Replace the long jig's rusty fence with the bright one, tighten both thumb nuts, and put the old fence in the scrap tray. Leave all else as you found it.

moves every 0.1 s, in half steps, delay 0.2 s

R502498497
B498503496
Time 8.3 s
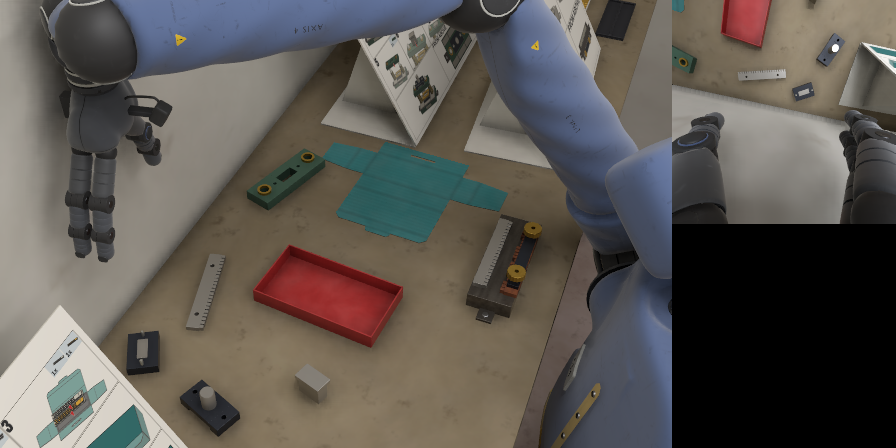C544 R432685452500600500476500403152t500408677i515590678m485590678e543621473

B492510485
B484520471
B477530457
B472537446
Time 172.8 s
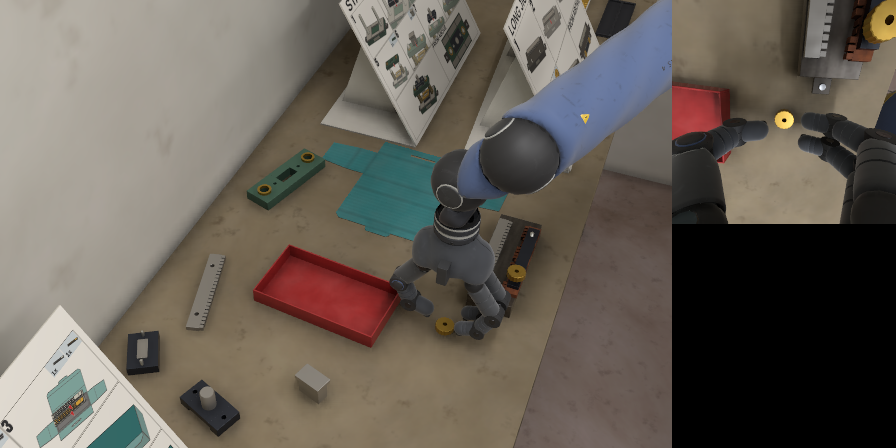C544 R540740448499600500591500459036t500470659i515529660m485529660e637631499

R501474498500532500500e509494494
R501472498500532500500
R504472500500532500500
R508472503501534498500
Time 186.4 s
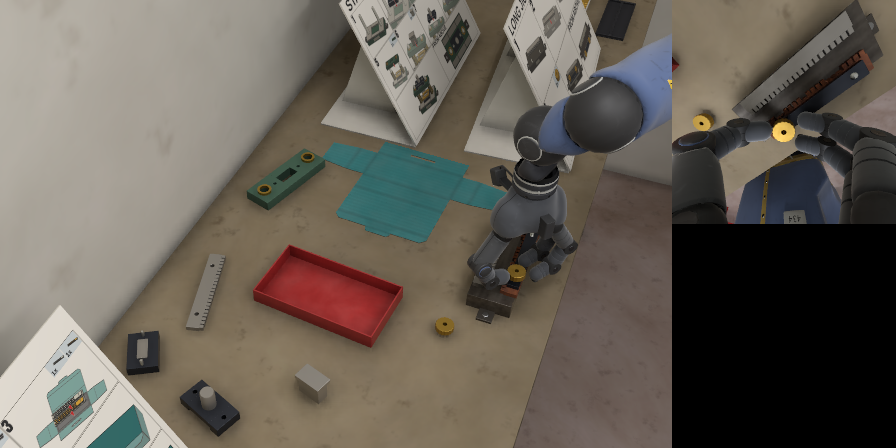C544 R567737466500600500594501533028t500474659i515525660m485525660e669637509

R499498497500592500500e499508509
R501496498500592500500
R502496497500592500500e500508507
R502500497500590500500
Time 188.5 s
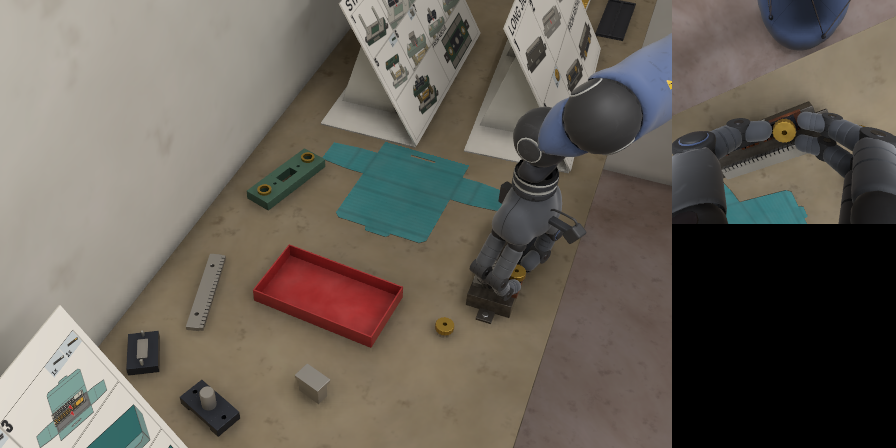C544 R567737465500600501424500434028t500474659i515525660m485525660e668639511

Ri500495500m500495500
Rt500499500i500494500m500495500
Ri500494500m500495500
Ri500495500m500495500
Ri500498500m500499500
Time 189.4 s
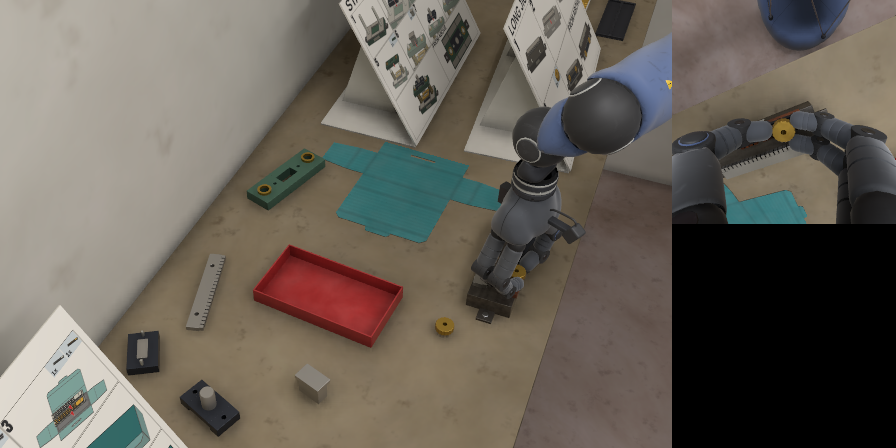C544 R567737465500600501425500434018t500476658i515516660m485517660e668639511

Rt500510496i500491497m500491497
Rt500510496i500490496
hold
Rm500492496
hold
R499498497500490500500
R499498497500476500500
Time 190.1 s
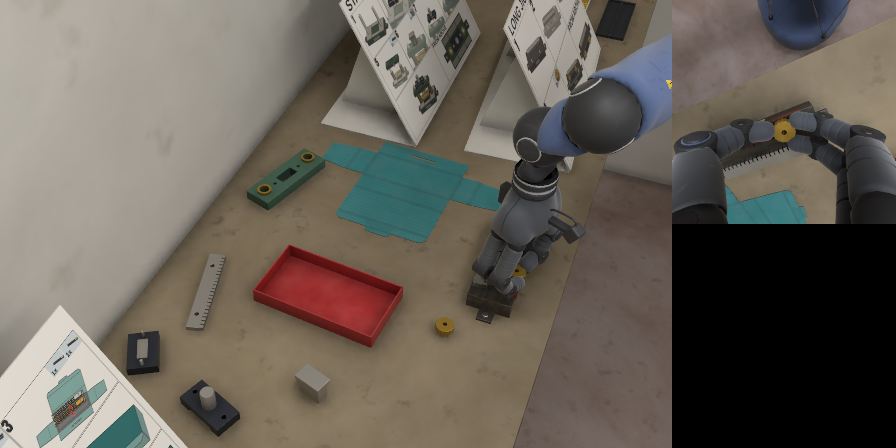C544 R567737465500600500425500434015t500478658i515515660m485516660e668639511

R499498497500464500500e504498498
R499498497500458500500
R499498497500452500500
R499498497500448500500
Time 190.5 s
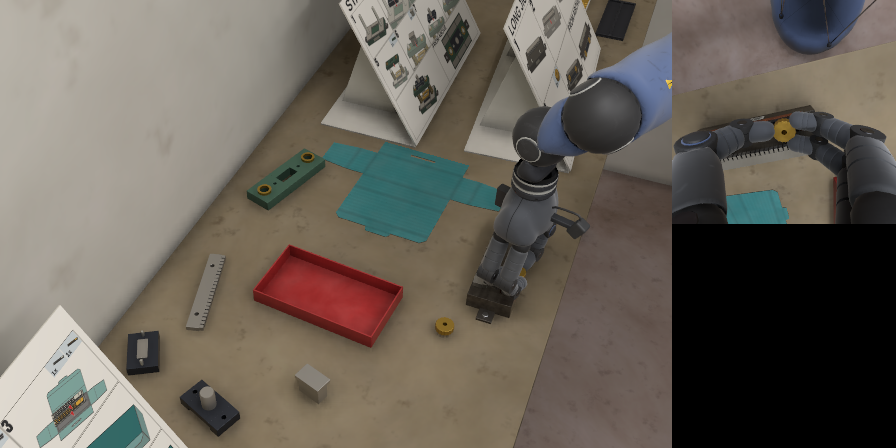C544 R567737465500600500440500420015t500478658i515515660m485515659e668638510

R500498496502444501500e505496496
R500498496502440501500
R500498496500434500500e505498496
R499498497500432500500
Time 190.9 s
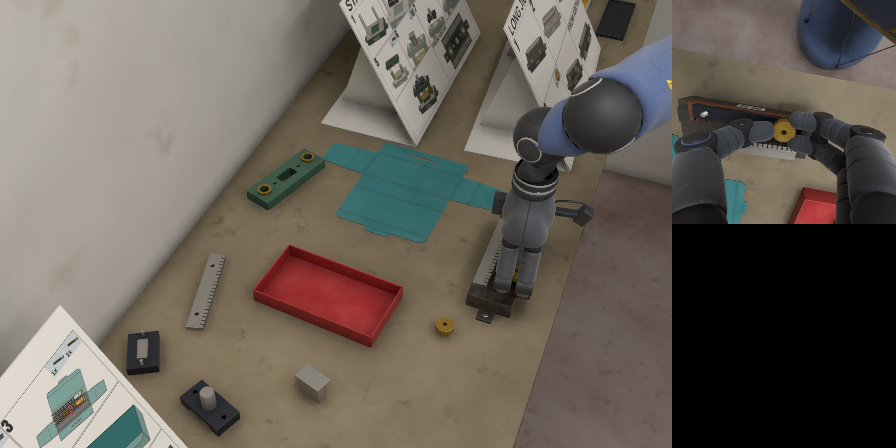C544 R567737465499600500477500403015t500477658i515515660m485515659e669638510

R501498498500430500500e507498497
R501498498500426500500
R499498497502422501500
R501498498502420501500e506496494
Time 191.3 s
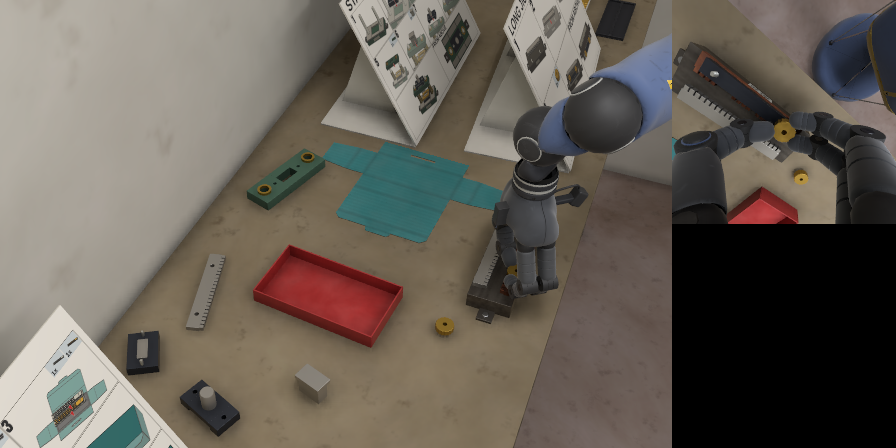C544 R567737465500600500530500405015t500478658i515515660m485515659e669637509

R501498498500420500500
R500498496500420500500e505496496
R500498496500418500500
R500498496500418500500e506498494
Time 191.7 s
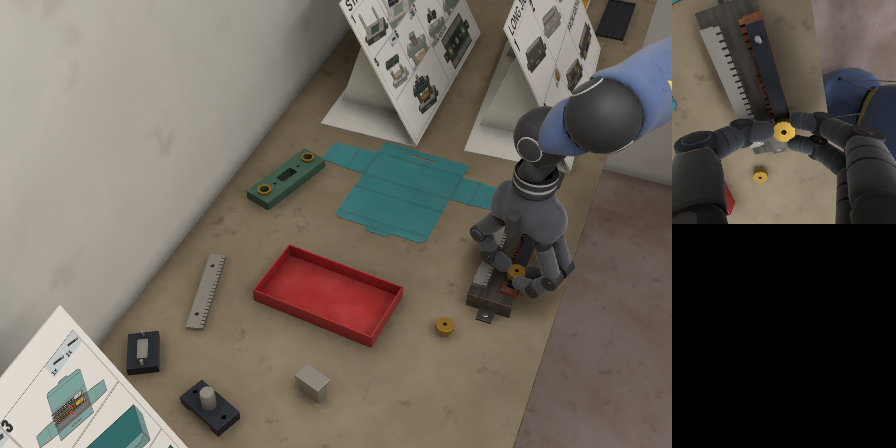C544 R567737465499600500580500440015t500478658i515515660m485515659e670636508

R500498496500418500500
R500498496502416501500e506496494
R502498497502418501500
R502498497500420500500e505496496
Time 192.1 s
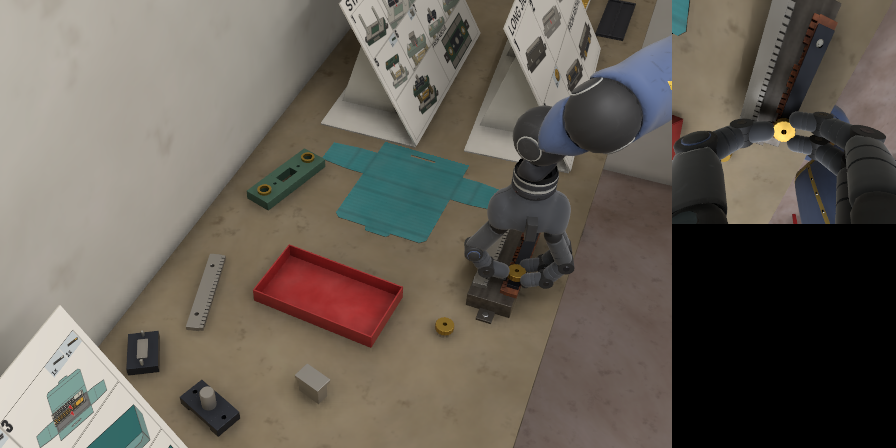C544 R567737465500600499600500499015t500478658i515515660m485515659e671634506

R499498497500422500500
R500496496502424501500
R499498497500426500500e495516518
R499498497500428500500
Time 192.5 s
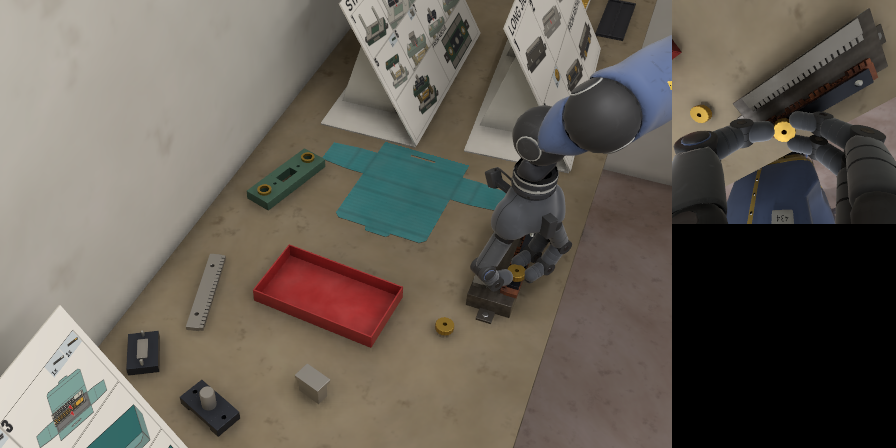C544 R567737466500600499582501557015t500478658i515515660m485515659e671633504

R499498497500432500500
R499498497502436501500
R499498497500440500500
R499498497500444500500
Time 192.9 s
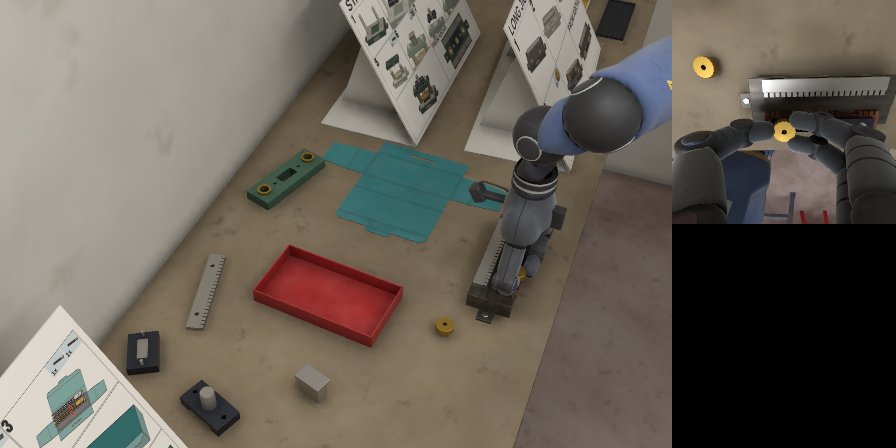C544 R567737466500600499541501591015t500478658i515515660m485515659e670634506

R499498497500450500500
R501498498500454500500
R499498497500460500500e503496495
R499498497500466500500t500511494i500491496m500493497
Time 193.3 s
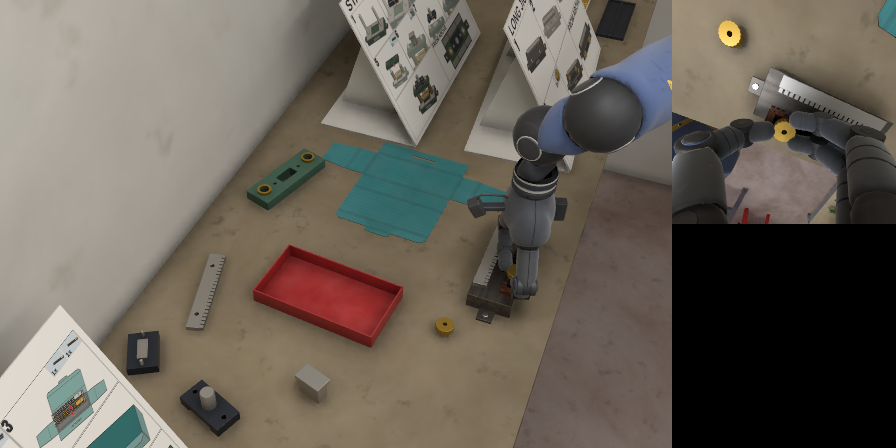C544 R567737465500600499501501600015t500478658i515515660m485515659e671634506

R499498497502480501500
hold
R499498497500498500500
hold
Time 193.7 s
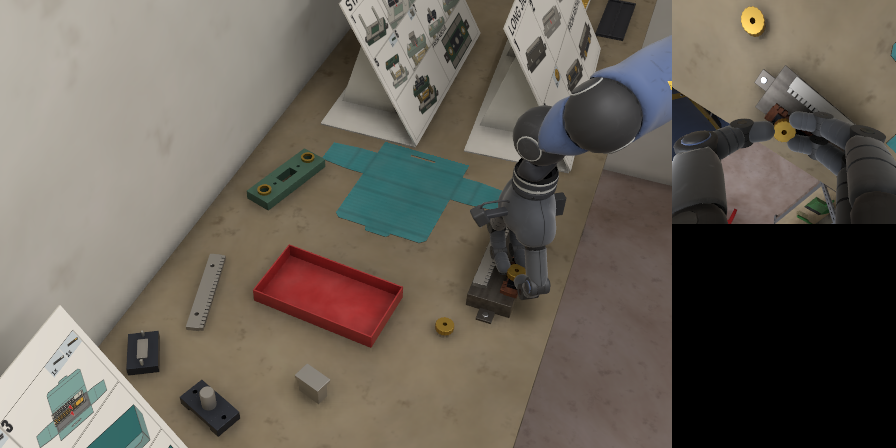C544 R567737465500600500480500598015t500478658i515515660m485515660e671633505

hold
Rt500509495i500492496m500494497
Rt500504498i500497498m500497499
Rt500499500i500501500m500501500
Rt500498500i500502500m500502500
Rt500497500i500503500m500503500
Rt500496500i500504500m500504500
Rt500495500i500508500m500508500
Rt500498500i500506500m500508500
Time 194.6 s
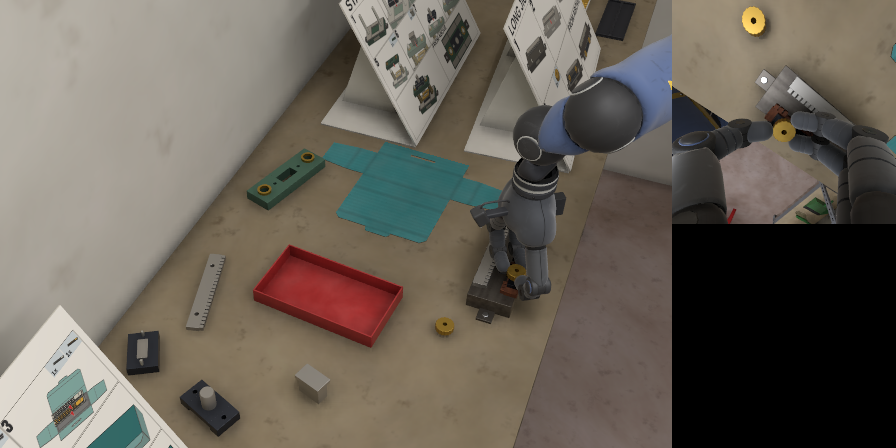C544 R567737465500600499480501598019t500475658i515518660m485517660e671633505

Rt500501500m500505500
Rm500501500
R501498498501502498500
R501498498501514498500
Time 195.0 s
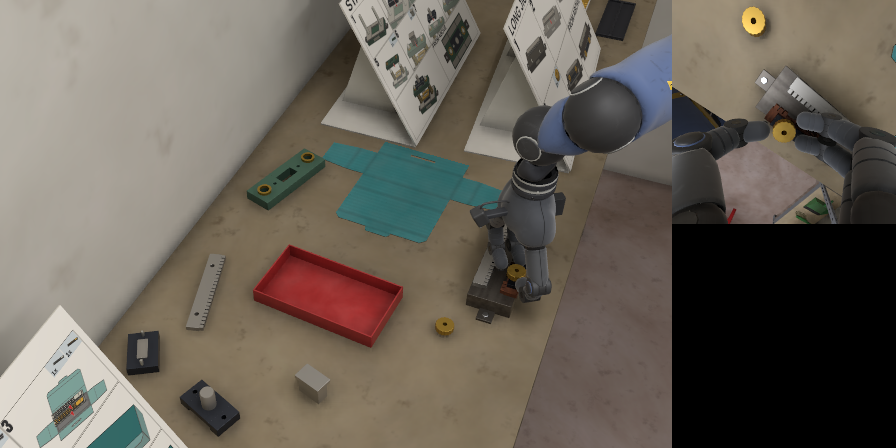C544 R567737465500600499479501598030t500472658i515524660m485525660e671633505

R499496497500532500500
R499498497500546500500
R501500498500554500500e503506507
R499498497500562500500
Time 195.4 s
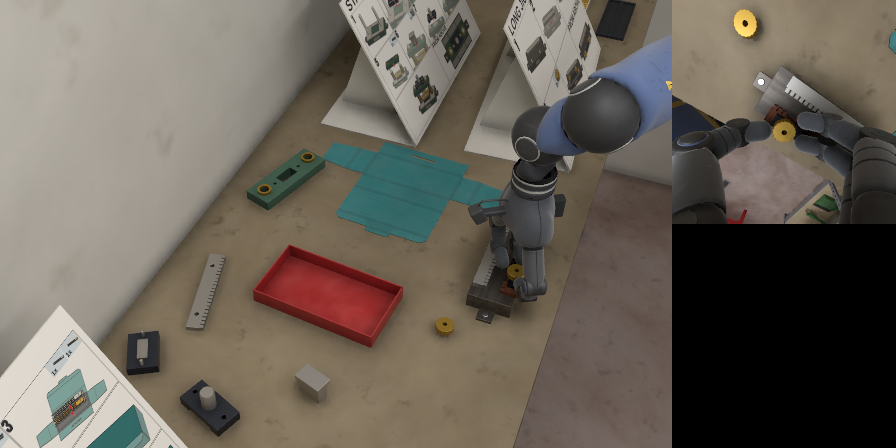C544 R567737465501600499492501600028t500474658i515525660m485525660e670634505

R500496496502568501500
R501498498500574500500e501510510
R501498498500580500500
R500498496500584500500e499508509
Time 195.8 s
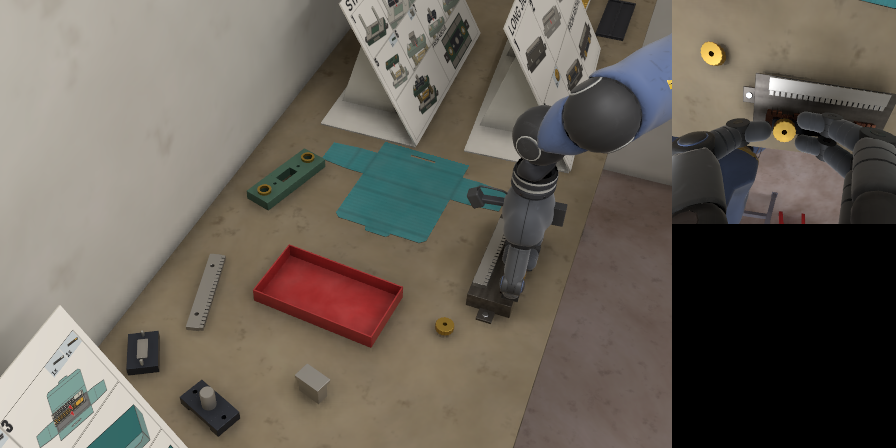C544 R567737465500600499538500593028t500474658i515525660m485525660e670635507

R500498496500588500500
R501498498500592500500e501510510
R502498501500592500500
R501498498500592500500e499510509
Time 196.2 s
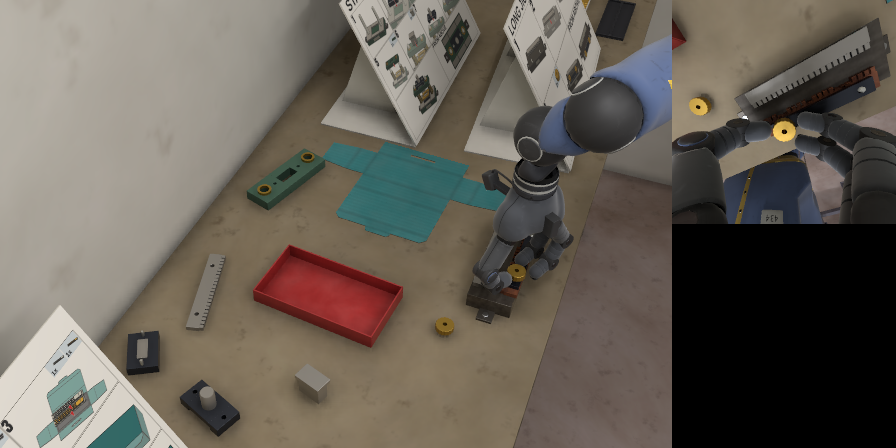C544 R567737465500600499586501551028t500474658i515525660m485525660e670636508

R499498497500592500500
R499498497501592498500e496508507
R499498497501592498500
R500496496500590500500e498506506
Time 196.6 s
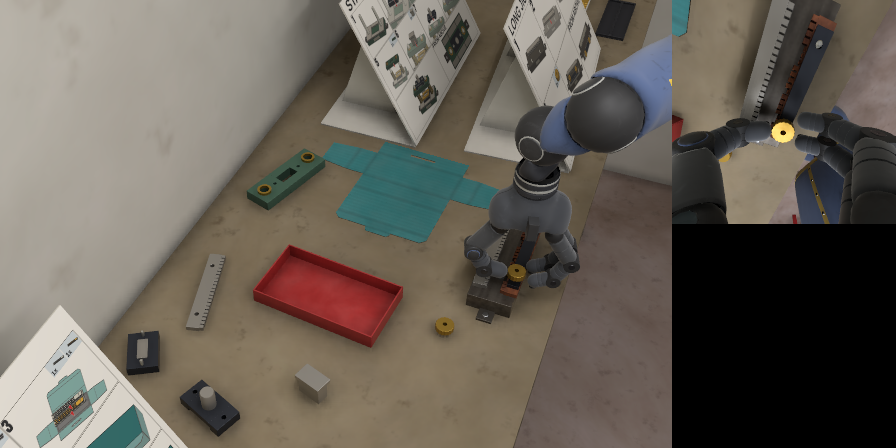C544 R567737466499600500598501482028t500474658i515525660m485525660e669638510

R499496497500592500500
R499498497500592500500e497508508
R499500497500592500500
R502498497500590500500e499508509
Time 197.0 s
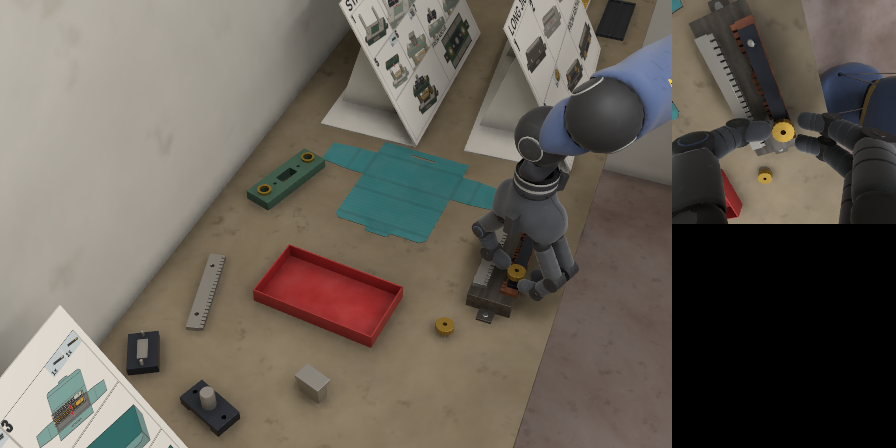C544 R567737465499600500563500422028t500474658i515525660m485525660e668639511

R501498498500586500500
R499498497500582500500e503500499
R499498497500578500500e513482480
R499496497500572500500
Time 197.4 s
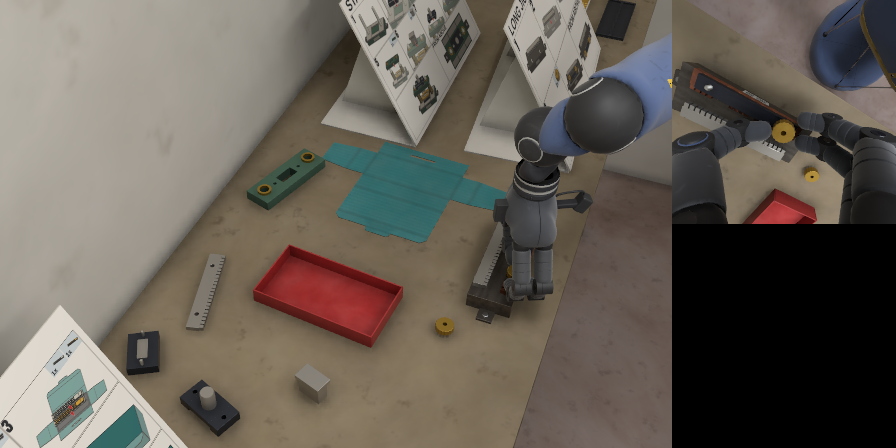C544 R567737465500600500498500400028t500474658i515525660m485525660e667640513

R499496497500564500500e504500500
R500498500500556500500
R500498496500548500500
R500498496500538500500
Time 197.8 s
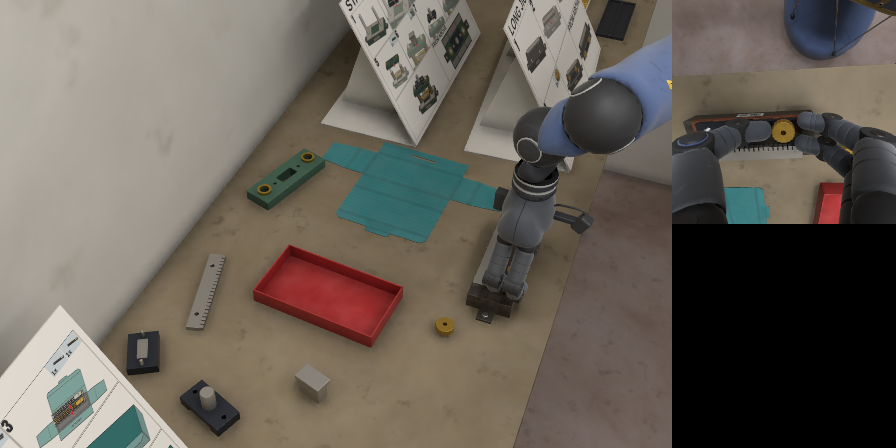C544 R567737465500600500446500416028t500474658i515525660m485525660e668638510

R499498497500520500500
hold
hold
Rt500502500i500498499m500499500
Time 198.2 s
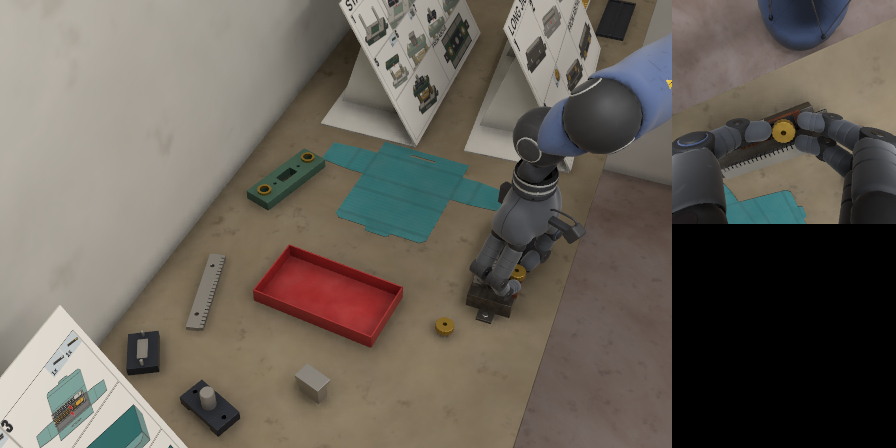C544 R567737465500600500424500435028t500474658i515525660m485525660e668639511

Rt500505500i500495499m500495500
Ri500495500
Rt500499500i500495500m500495500
Ri500496500m500495500
Ri500495500m500495500
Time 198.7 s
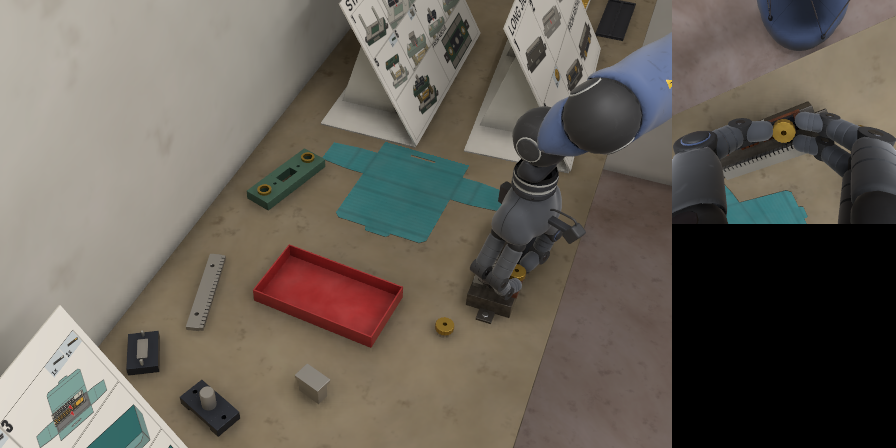C544 R567737465500600500424500435022t500476659i515521660m485521660e668639511

Ri500495500m500495500
Ri500495500m500501500
Rt500502500i500499500m500499500
Rt500507498i500498498m500496498
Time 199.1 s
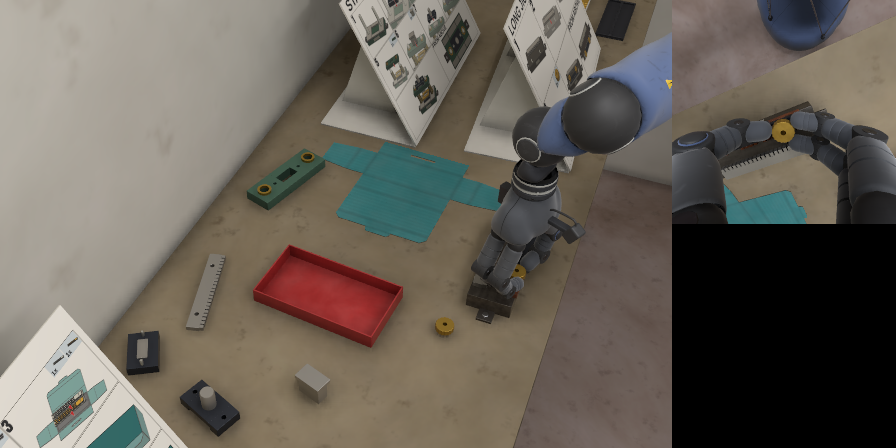C544 R567737465500600500424500434019t500474658i515516660m485517660e668639511

Rt500510497i500495497m500493497
hold
Rt500508497i500493497m500492497
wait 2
R501498498500486500500m500493497e507498497
R501498498500472500500
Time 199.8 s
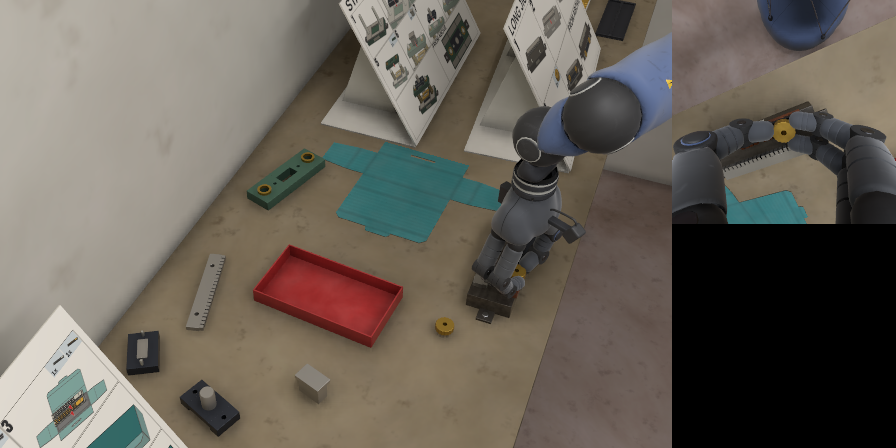C544 R567737465500600500424500435016t500477659i515515660m485516660e668639511

R502498497502464501500t500508496
R502498497502456501500t500510495i500492496m500492496
R499496497500450500500t500508496i500493497m500493497e505498496
R499498497500446500500t500509495m500492496
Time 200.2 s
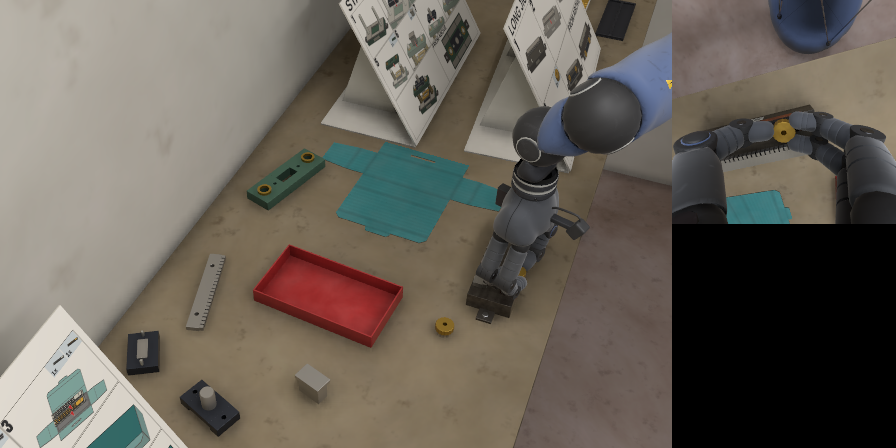C544 R567737465500600500437500422015t500477658i515515660m485516660e668638510

R501498498500444500500t500510495i500491496m500491496
R501498498500440500500t500511495e506498499
R502498497502434501500
R502498497502430501500
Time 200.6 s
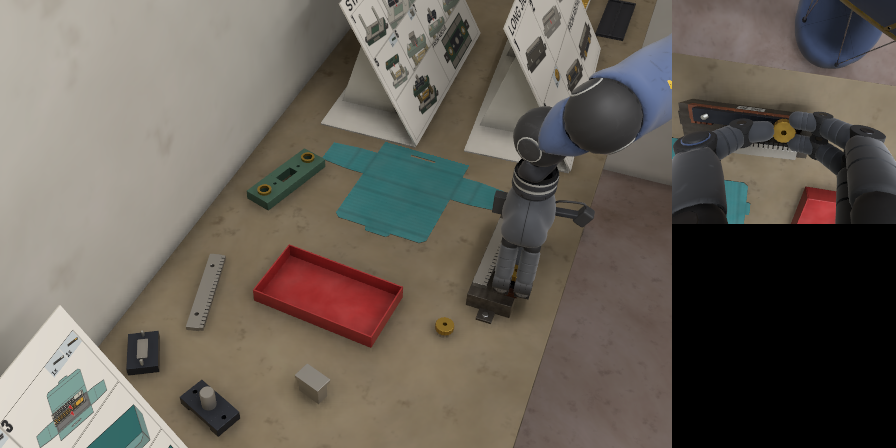C544 R567737465500600500473500404015t500477658i515515660m485515660e669638509

R501498498500428500500e505498496
R501498498500426500500
R502498497500422500500e508498495
R502498497500420500500
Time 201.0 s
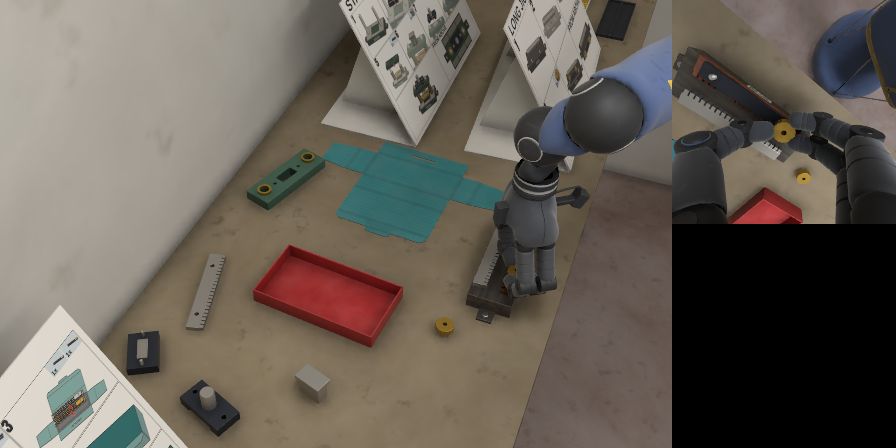C544 R567737465500600500526500404015t500477658i515515660m485515660e670636508

R502498497502420501500e506496494
R502498497502418501500
R500498496502418501500e505498496
R499498497500418500500
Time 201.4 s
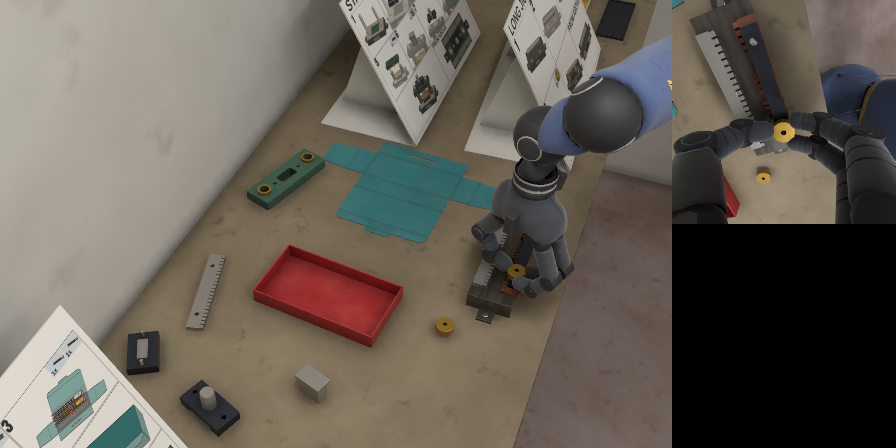C544 R567737465500600500577500436015t500477658i515515660m485515660e671635507

R502498497500416500500e508496495
R501498498500418500500
R502498497500420500500e505496496
R500498496500420500500
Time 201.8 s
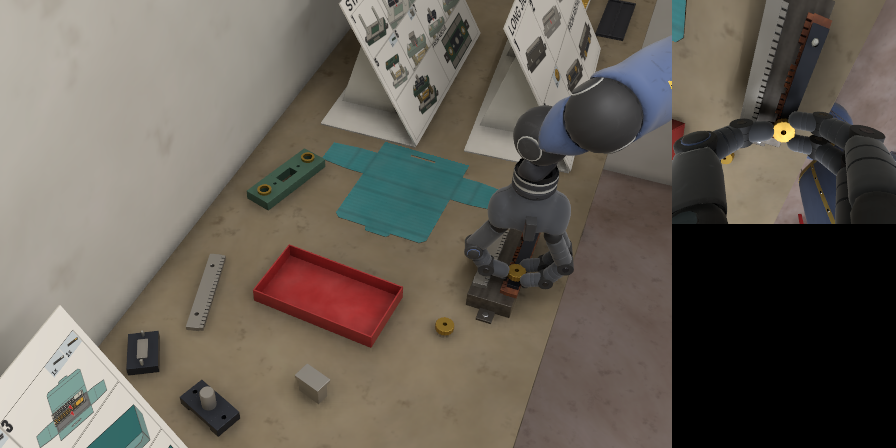C544 R567737466500600499600500494015t500477659i515515660m485515660e671634505

R500498496502420501500e496516517
R499498497502424501500
R499498497500428500500
R500498496500430500500
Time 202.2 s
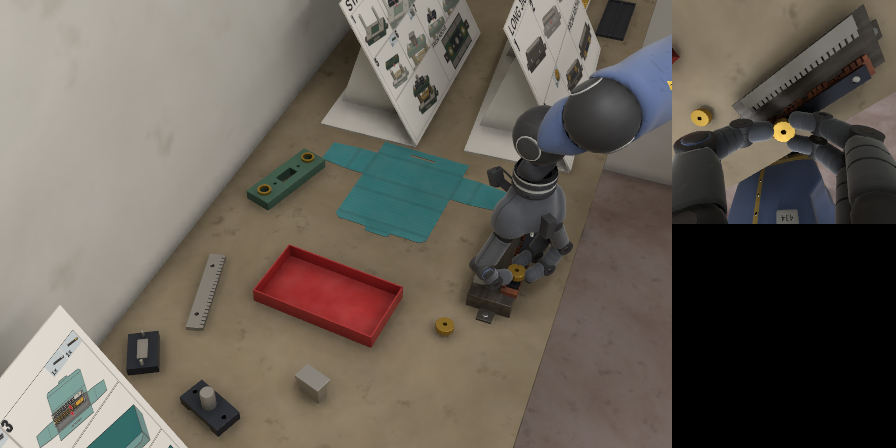C544 R567737466500600499585500553015t500477658i515515660m485515660e671634505

R500498496500432500500
R500498496500436500500
R502498497500440500500e507498497
R502498497500444500500
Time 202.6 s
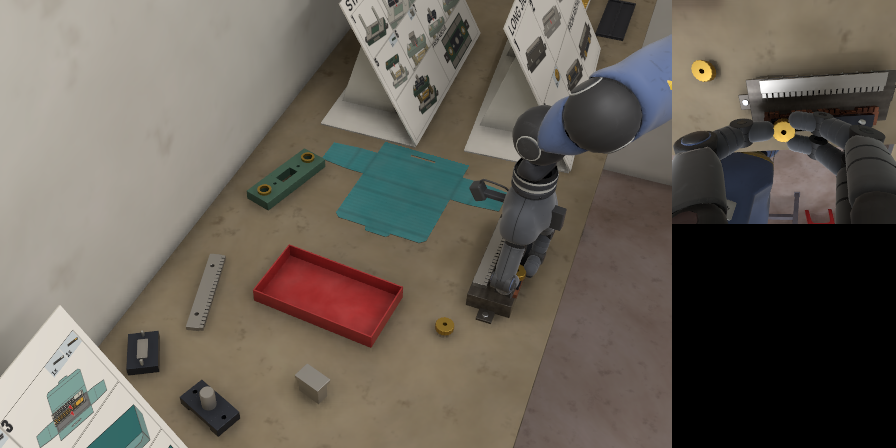C544 R567737466500600499545500589015t500477658i515515660m485515660e670634506

R502498497500450500500
R502498497500456500500
R502498497502462501500e507496497
R500498496502468501500
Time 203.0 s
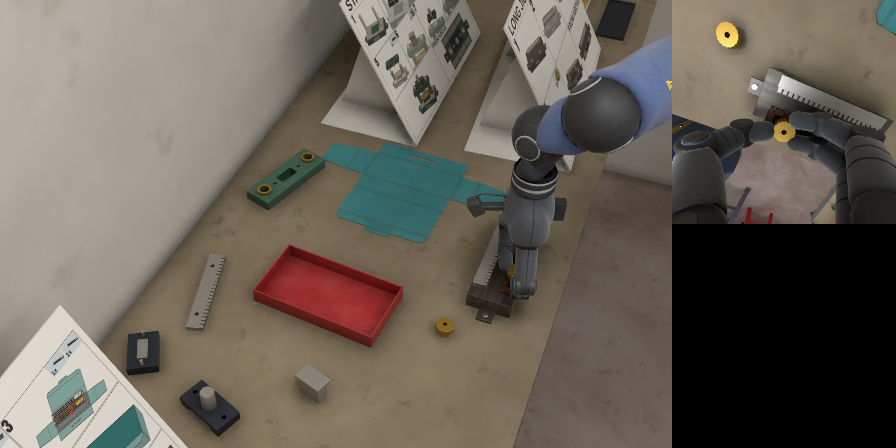C544 R567737466501600499503501600015t500478658i515515660m485515660e671634505

R500498496500482500500
hold
hold
Rt500508496i500493497m500493497
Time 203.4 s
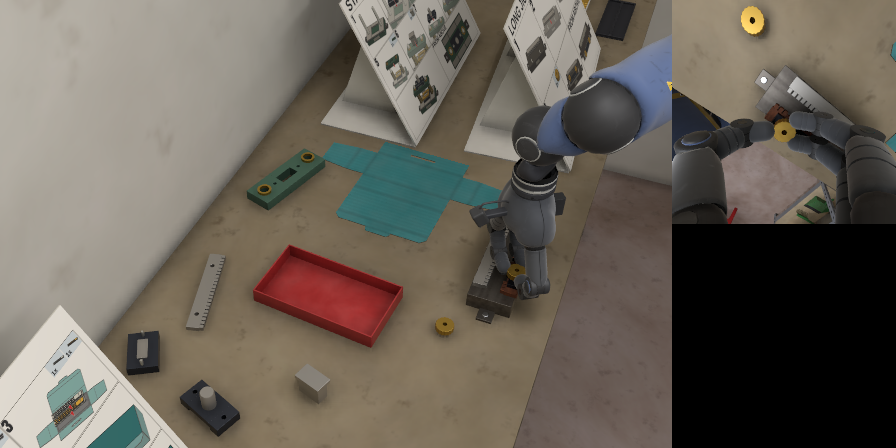C544 R567737465501600500480501598015t500478658i515515660m485515660e671633504

Rt500503499i500497499m500498499
Rt500499500i500501500m500501500
Rt500498500i500502500m500502500
Rt500497500i500503500m500503500
Rt500496500i500504500m500504500
Rt500495500i500508500m500508500
Rt500499500i500508500
Rt500501500i500504500m500504500
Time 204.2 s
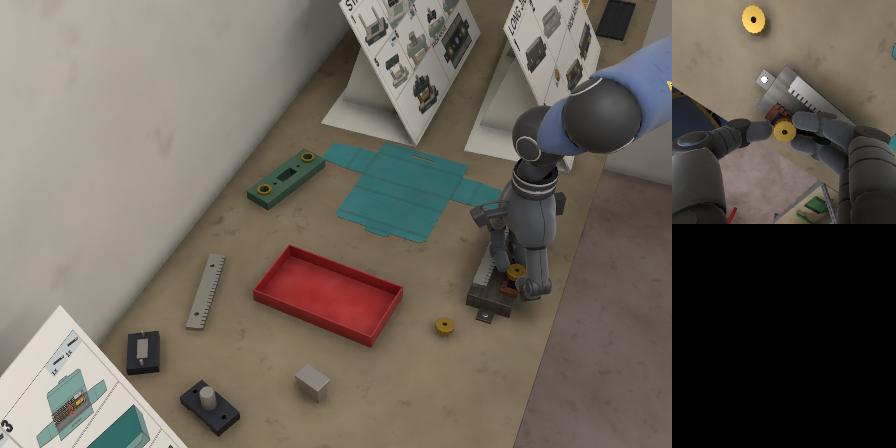C544 R567737465501600499480501598023t500474659i515520660m485520661e671633504

hold
R501498498500502500500
R501498498500516500500
R499498497500534500500
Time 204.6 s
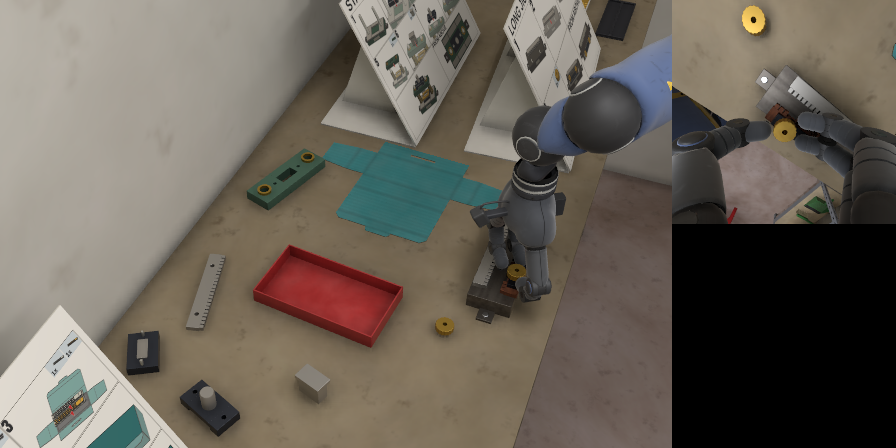C544 R567737465501600499480501598029t500474659i515525660m485525660e671633504

R499496497502548501500e502504504
R499496497502556501500
R499498497500562500500
R501500498500570500500e499508509
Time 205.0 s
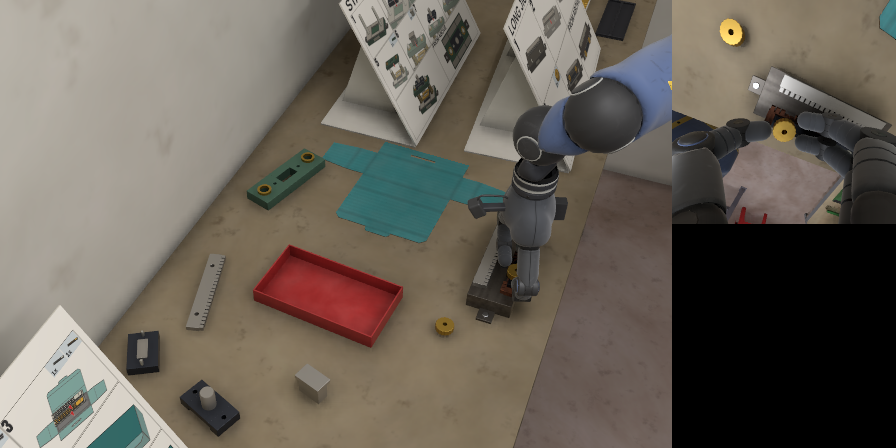C544 R567737465500600500509500600029t500474659i515525660m485525660e671633505

R501500498500576500500
R499496497500582500500e499508509
R499498497500586500500
R499498497500590500500e499510509
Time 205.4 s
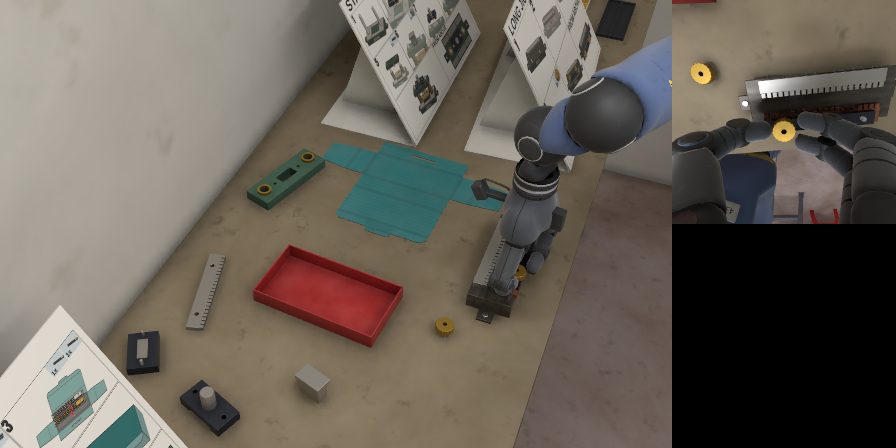C544 R567737466500600499560501580029t500474659i515525660m485525660e671635507

R501498498500592500500
R501498498500592500500e499510509
R499498497500592500500
R499498497500590500500e496508510
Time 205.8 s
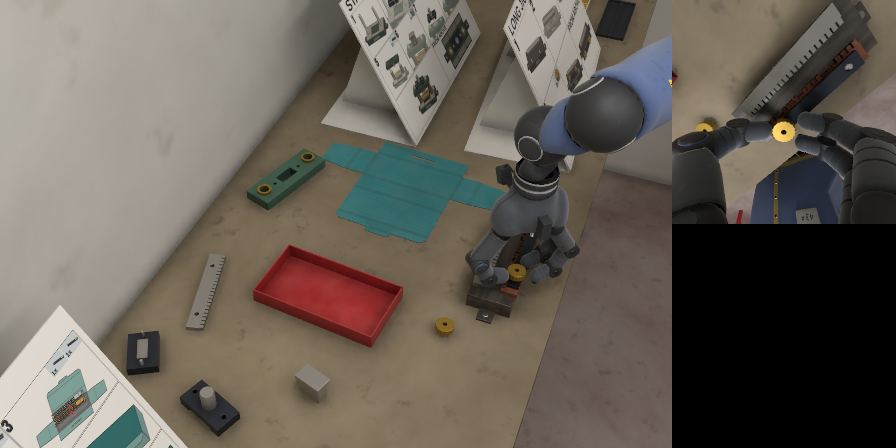C544 R567737466499600499597501522029t500474659i515525660m485525660e670636508

R499498497500592500500
R499498497500592500500e497508508
R501498498500590500500
R499496497500592500500e498508506
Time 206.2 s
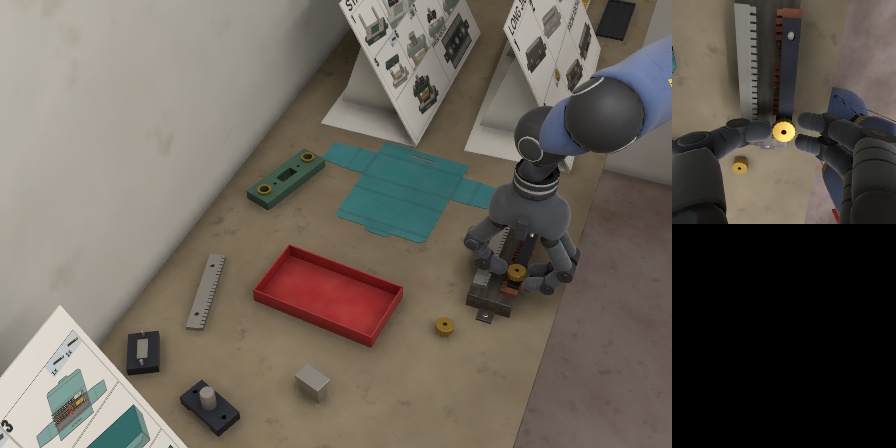C544 R567737465499600500588501453029t500474659i515525660m485525660e669638510

R499498497500592500500
R499498497500592500500e496508507
R499498497500590500500
R499498497500586500500e497508508
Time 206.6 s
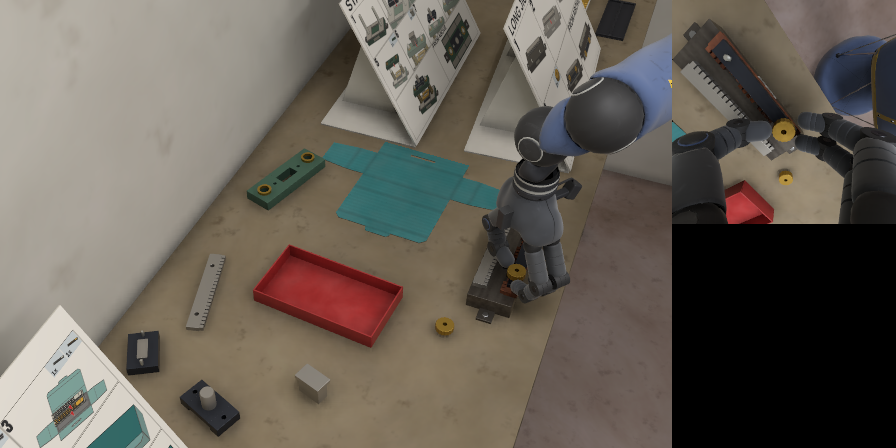C544 R567737465499600500537501407029t500474659i515525660m485525660e668639511

R501498498498582499500
R501498498500576500500e506494494
R499498497500570500500e512478477
R500496496500562500500
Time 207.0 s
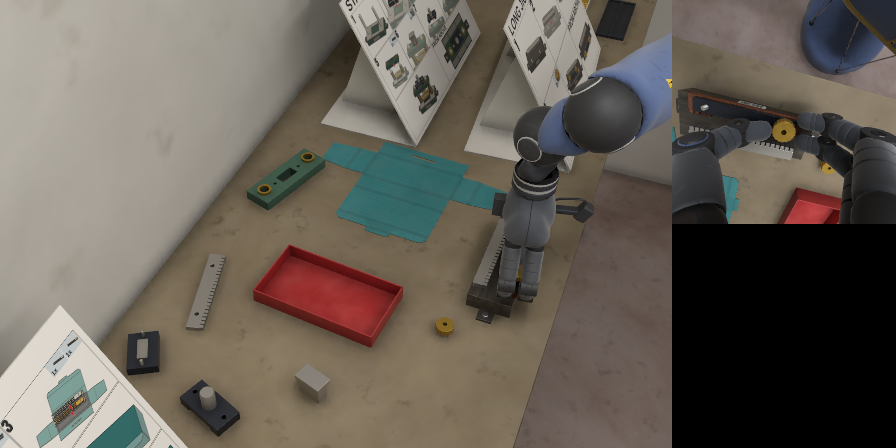C544 R567737465500600500472500404029t500474659i515525660m485525660e667640512

R502496497500554500500e503502502
R501498498500548500500
R501498498500534500500
R501498498500516500500
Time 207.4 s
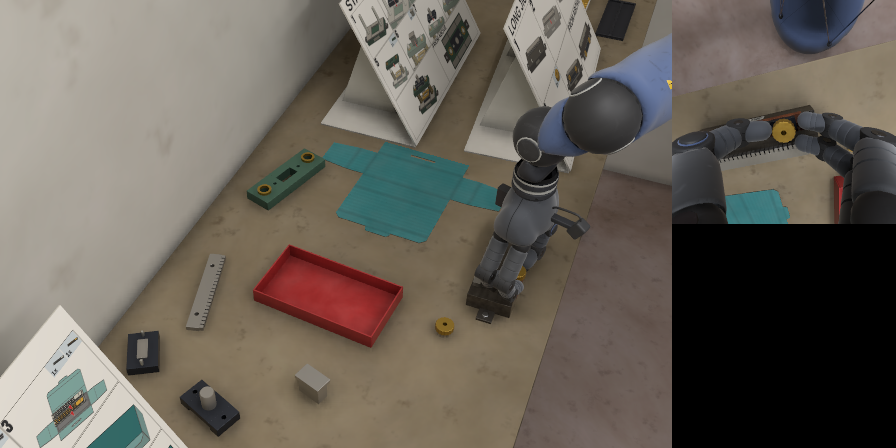C544 R567737465500600501432500426029t500474659i515525660m485525660e668637510

hold
hold
Rt500505500i500496500m500496500
Rt500506500i500495500m500494500
Rt500506500i500495500
